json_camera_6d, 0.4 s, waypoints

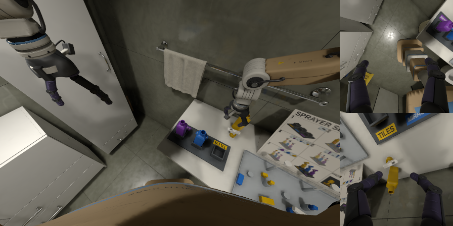R 339 35 606, 24 49 84, -52 -66 54, 64, tips 0 -40 146, 0 40 146. L -268 -36 352, 0 61 79, 100 -3 2, 126, tips 0 75 146, 0 -74 147. Base. Camera 684, 0 -61 -79
{"right": {"position": [0.339, 0.035, 0.606], "rotation": [-0.822, 0.562, -0.093, -0.515, -0.665, 0.541], "gripper": 0.064, "thumb": [0.000, -0.040, 0.146], "index": [0.000, 0.040, 0.146]}, "left": {"position": [-0.268, -0.036, 0.352], "rotation": [-0.034, -0.793, 0.609, 0.999, -0.027, 0.021], "gripper": 0.126, "thumb": [0.000, 0.075, 0.146], "index": [0.000, -0.074, 0.147]}, "base": [0.000, 0.000, 0.000]}

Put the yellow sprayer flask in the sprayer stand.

{"right": {"position": [0.417, 0.025, 0.621], "rotation": [-0.855, 0.518, 0.027, -0.418, -0.720, 0.554], "gripper": 0.064, "thumb": [0.000, -0.040, 0.146], "index": [0.000, 0.040, 0.146]}, "left": {"position": [-0.267, -0.036, 0.352], "rotation": [-0.034, -0.793, 0.609, 0.999, -0.026, 0.021], "gripper": 0.126, "thumb": [0.000, 0.075, 0.146], "index": [0.000, -0.074, 0.147]}, "base": [0.000, 0.000, 0.000]}
